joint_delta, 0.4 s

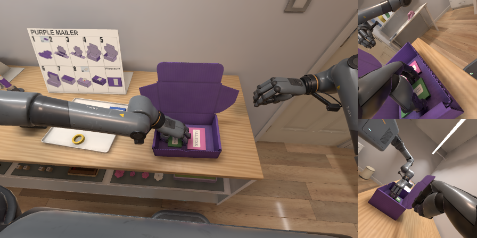R joints 21 50 2 90 122 -94 -69, 517 -255 993, -2 57 -82, -2 82 57, 0, tips 15 48 122, 24 53 125, 6 53 125, -13 52 121. L joints 66 67 -93 129 69 -29 -11, 419 45 844, 8 0 -100, -2 100 0, 52, tips 17 -12 123, 27 -81 124, 6 -81 125, -15 -76 121. Torso joints 659. Base. Camera 124 6 1404, 59 4 -81, 8 -100 0

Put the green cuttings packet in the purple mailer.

R502500499498500499500500t503512495i499488495m500494497r500500500 L491494497491487505502485t502484498i499510499m500505499r500501500 B500500500
